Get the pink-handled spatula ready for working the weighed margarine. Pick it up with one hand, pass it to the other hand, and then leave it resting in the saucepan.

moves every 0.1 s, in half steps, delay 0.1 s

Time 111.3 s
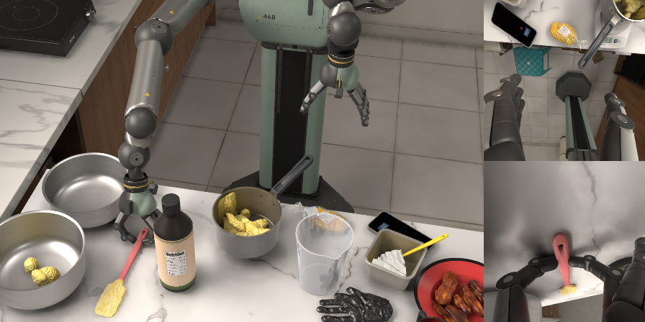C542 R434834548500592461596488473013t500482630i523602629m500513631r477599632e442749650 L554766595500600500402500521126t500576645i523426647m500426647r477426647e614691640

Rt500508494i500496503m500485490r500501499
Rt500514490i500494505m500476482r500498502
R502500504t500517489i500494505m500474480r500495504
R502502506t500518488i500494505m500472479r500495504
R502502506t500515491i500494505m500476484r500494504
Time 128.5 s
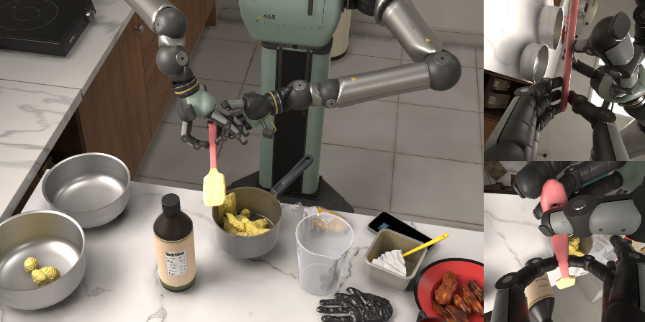C542 R481780578538588472592460499014t500481629i523577645m500513632r477578645e423716668 L480776597406511467495402483003t500510644i523490647m500490647r477497645e623757624

Rt500490500i500516491m500510499r500516491
Rt500490499i500514492m500511499r500516490
Rt500490500i500511493m500511500r500511493 Li500518492m500519491r500509496
Rt500494500i500509494m500508500r500508494
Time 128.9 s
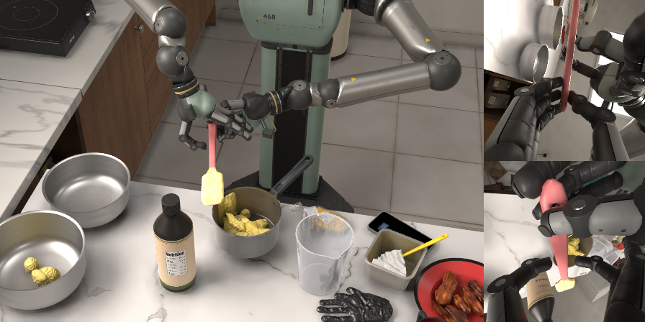C542 R481780578538588472592460499034t500472629i523592637m500524631r477594636e423716668 L480776597406511468495402483003t500510644i523490647m500490647r477497645e623757624

Rt500497500i500508494m500505500r500506496
Ri500506495r500505496
hold
Rr500501499
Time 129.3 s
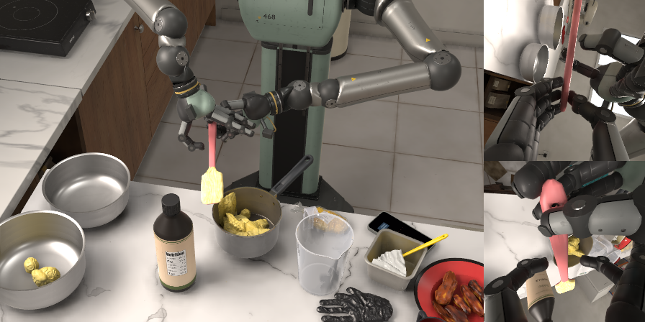C542 R481780578538588472592460499045t500468628i523601630m500530631r477601630e423716668 L480776597406511468495402483003t500510644i523491647m500490647r477497645e623757624

hold
hold
R500494504r500503497
R492472504
R478450505
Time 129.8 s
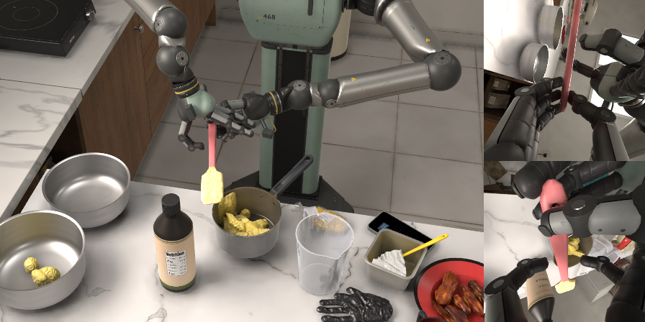C542 R481780578538588472592460499045t500467629i523602629m500530631r477601631e423716669 L480776597406511468494402483003t500510644i523491647m500490647r477497645e623757624

R452444504r500503497
R426454503
R410472503 Lt500475486i500518491m500520490r500508496
R406488501 L504498500e504494500
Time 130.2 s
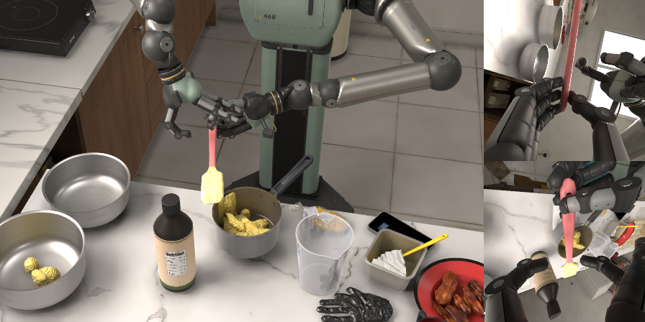C542 R471769579538588472592460499045t500467629i523602629m500530631r477600631e422711672 L480776597406511468495402483003t500510644i523491647m500490647r477497645e623757624

R416498501 L530500501504500494500e526476507
R430498502 L556504502510500488500
R448498502 L564524502515502484500
R462498501 L556544500517506483500
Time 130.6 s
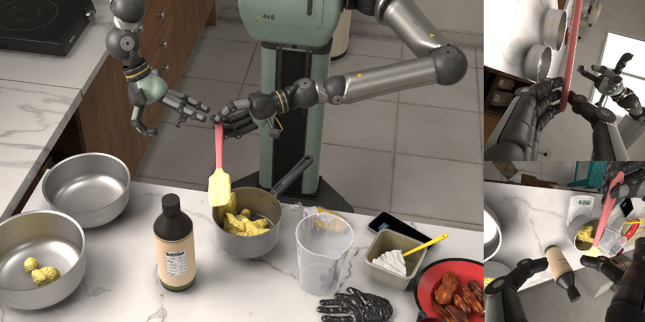C542 R452768578538588472592460499045t500467629i523602629m500530631r477600631e419711675 L486777597407516468490403479003t500510644i523491647m500490647r477496645e629753625

R478500501 L540546495515506484500
L526536493512504488500
L514518496
L506504502502502498500
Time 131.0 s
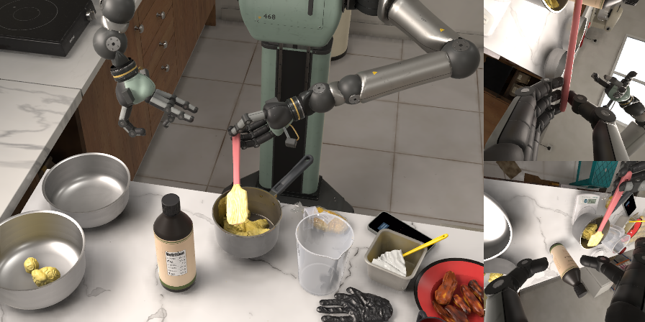C542 R446768578538588472592460499045t500467629i523602629m500530631r477600631e420711675 L495786596408529474479407469003t500510644i523491647m500490647r477496645e635751628

hold
Li500518490r500507497
L500498500
L500506498500498500500
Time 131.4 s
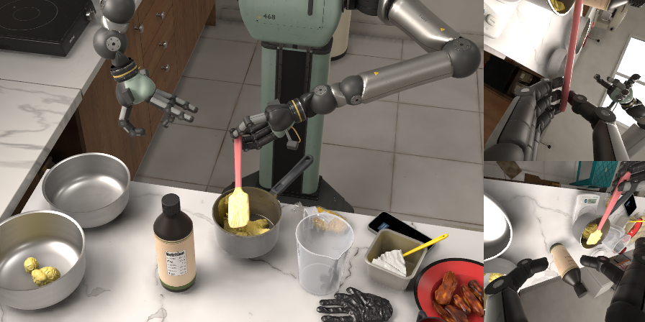C542 R446768578538588472592460499045t500467629i523602629m500530631r477600631e420711675 L496787596408530475478408468003t500510644i523491647m500490647r477496645e635751629

L500514496
L500518492502498498500
L500520490502496498500
L498520492502496498500
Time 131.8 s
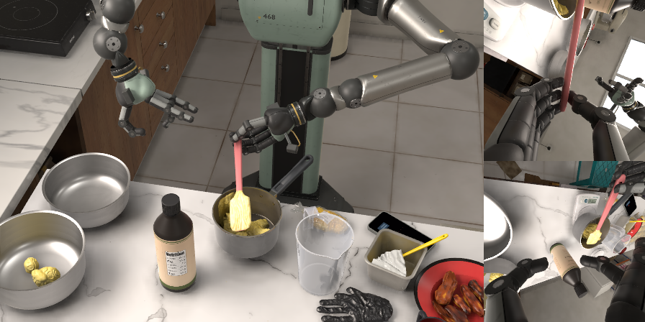C542 R446768578538588472592460499045t500467629i523602629m500530631r477600631e420711675 L495790594409531474478408467003t500510644i523491646m500490647r477496645e635752628

L498518494502496498500
L500514496t500476487m500521490
L502510498502498500500
L502504500
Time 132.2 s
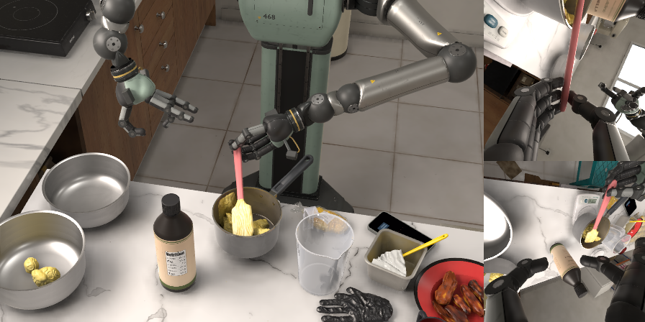C542 R446768578538588472592460499045t500467629i523602629m500530631r477600631e420711675 L495794592410533472478409464003t500510644i523491646m500490647r477496645e633754628

hold
L500498502
hold
Lt500481490i500513493m500516492r500506497
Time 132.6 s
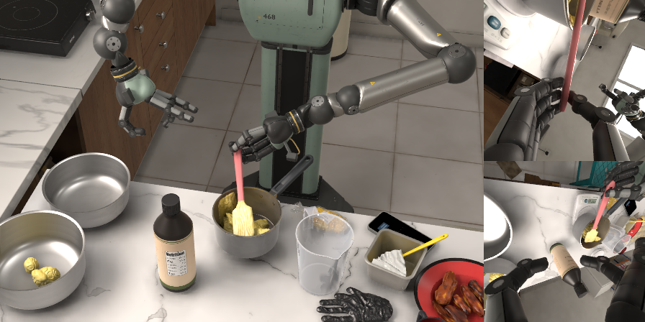C542 R446768578538588472592460499045t500467629i523602629m500530631r477600631e420711675 L495795592410533472478409464003t500510644i523492646m500490647r477496645e633754628

Lt500493497i500505498m500506498r500502499
Lt500501500i500499500m500499500r500499500
hold
Lt500501500
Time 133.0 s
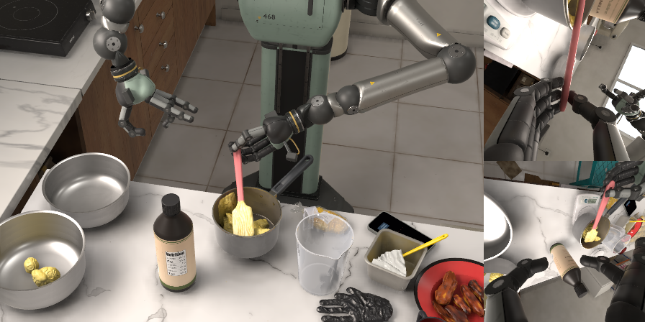C542 R446768578538588472592460499045t500467629i523602629m500530631r477600631e420711675 L495795592410533472478409464005t500511644i523490646m500489647r477495646e633754628

Li500500499m500500499r500499500
Lt500503500i500498500m500498500r500497500
Lt500508500i500492500m500493500r500490500
Lt500512501i500488500m500490500r500486501
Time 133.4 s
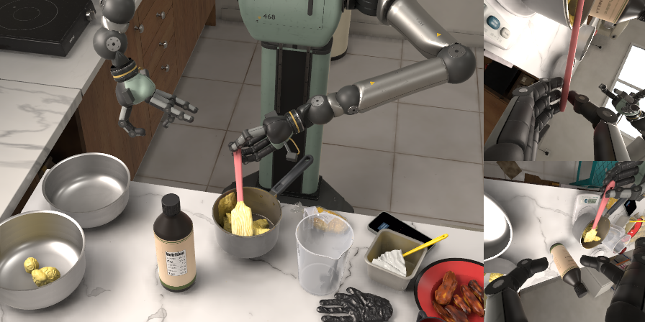C542 R446768578538588472592460499045t500467629i523602629m500530631r477600631e420711675 L495795592410533472478409464008t500513644i523489646m500487647r477493646e633754628

Lt500513501i500487500m500489500r500485501
Lt500513500i500488500m500489499r500486500
Lt500513500i500489500m500489500r500487500
Lt500512500i500489500m500489500r500487500
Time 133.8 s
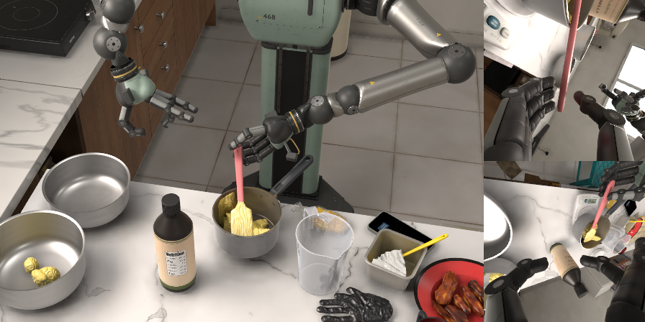C542 R446768578538588472592460499045t500467629i523602629m500530631r477600631e420711675 L495795592410533472478409464033t500526645i523475647m500476647r477477647e633754628

Lt500512500i500489500m500489500r500488500
Lt500511500i500490500m500490500r500489500
Lt500507500
hold
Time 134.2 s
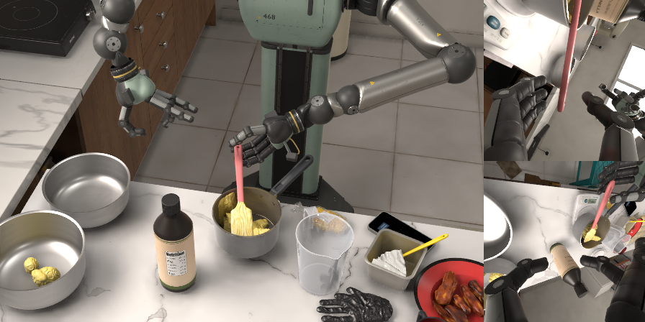C542 R446768578538588472592460499045t500467629i523602629m500530631r477600631e420711675 L495795592410533472478409464059t500539645i523462647m500463647r477463647e633754628

Lt500501500
hold
hold
hold
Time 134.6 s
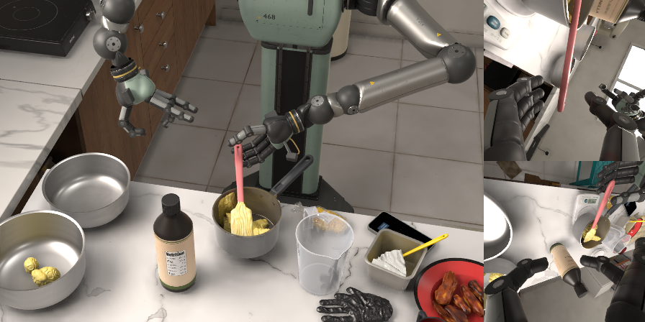C542 R446768578538588472592460499045t500467629i523602629m500530631r477600631e420711675 L495795592410533472478409464065t500542645i523459647m500460647r477459646e633754628

hold
hold
hold
L504498502
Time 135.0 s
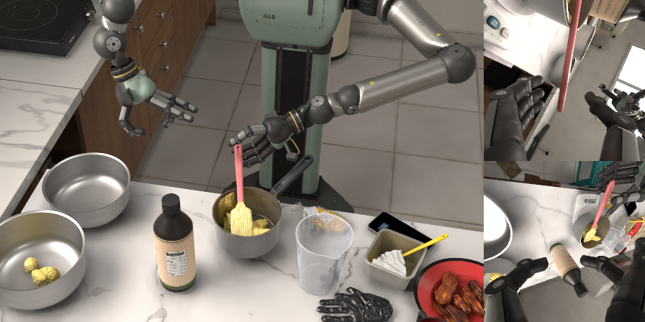C542 R446768578538588472592460499045t500467629i523602629m500530631r477600631e420711675 L495795592410533472478409464065t500542645i523459647m500460647r477459646e633754628

L522492505
L542484509
L557472516
L565460524e559472536
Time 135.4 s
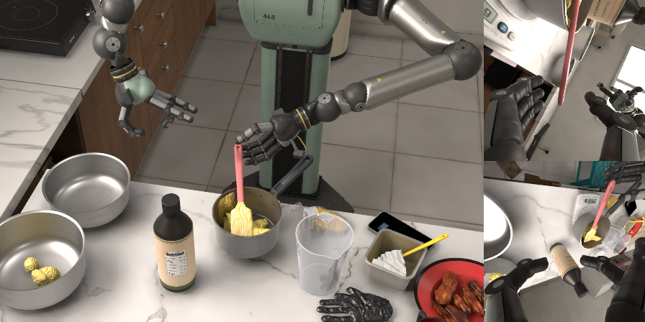C542 R446768578538588472592460499045t500467629i523602629m500530631r477600631e420711675 L501793593410533472478409464065t500542645i523459647m500460647r477459646e637753630

L561442534
L553426542
L542422545
L536424547
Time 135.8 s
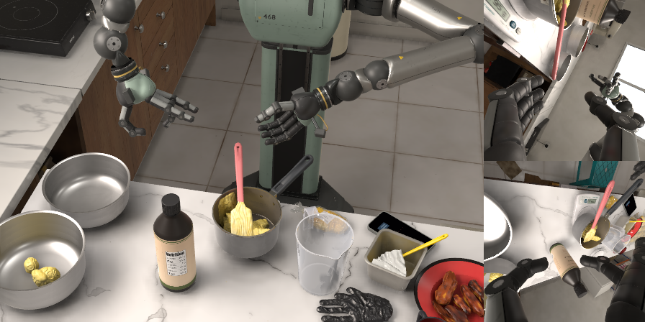C542 R447768578538588472592460499045t500467629i523602629m500530631r477600631e420711675 L513780600410533472479409464065t500542645i523459647m500459647r477459646e650747639

L529434543
L525442535
L521452529
L515464523
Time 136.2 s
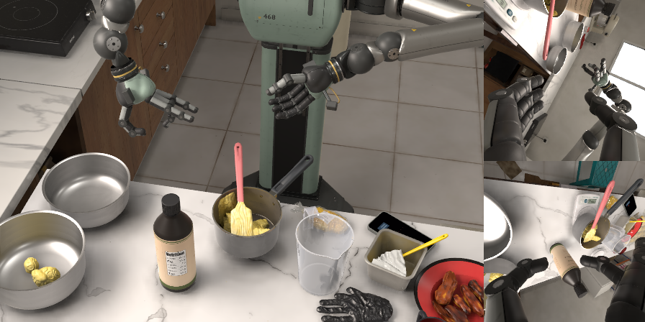C542 R446768578538588472592460499045t500467629i523602629m500530631r477600631e420711675 L520766609410533471478409464065t500542645i523459647m500459647r477459646e658741647

L508478514
hold
L500498502
hold
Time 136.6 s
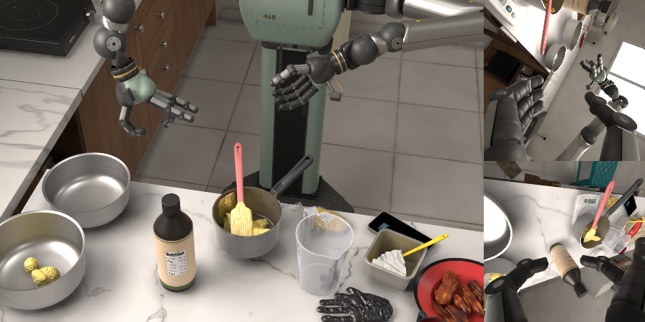C542 R446768578538588472592460499045t500467629i523602629m500530631r477600631e420711675 L521763611410533472478409464065t500542645i523459647m500459647r477459646e660740649

hold
hold
hold
hold
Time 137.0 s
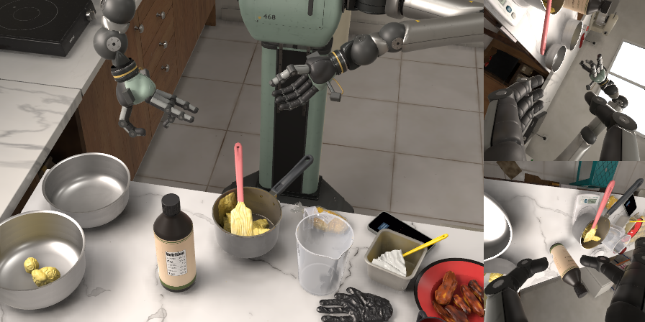C542 R447768578538588472592460499045t500467629i523602629m500530631r477600631e420711675 L521763611410533472478409464065t500542645i523459647m500459647r477459646e660740649

hold
hold
hold
hold
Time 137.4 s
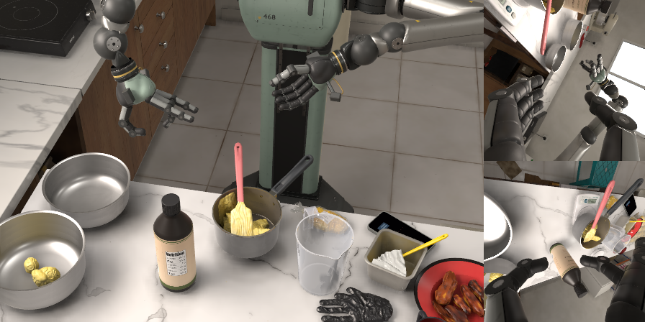C542 R446768578538588472592460499045t500467629i523602629m500530631r477600631e420711675 L521763611410533472478409464065t500542645i523459647m500459647r477459646e660740649

done
